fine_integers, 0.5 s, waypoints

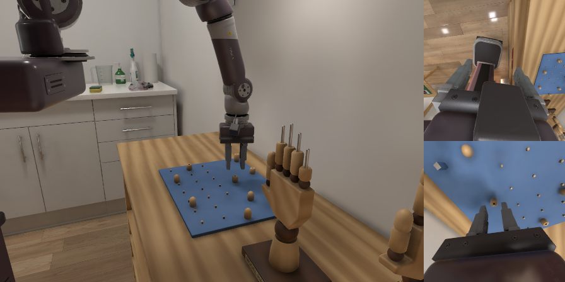R 214 -578 68, 0 1 -100, 3 100 1, 32. L 347 -48 276, 0 0 -100, 0 -100 0, 94. Base. Camera -555 -450 394, 95 -7 -31, -8 -100 0
21413,-57838,6766,-543,-31396,-93,3152,34733,-4797,27569,-31414,3,-10,9400,0,0,0

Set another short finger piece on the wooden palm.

21447,-57892,3109,-544,-31397,-92,3152,34719,-4789,27574,-31424,3,-24,9400,-5,0,-3
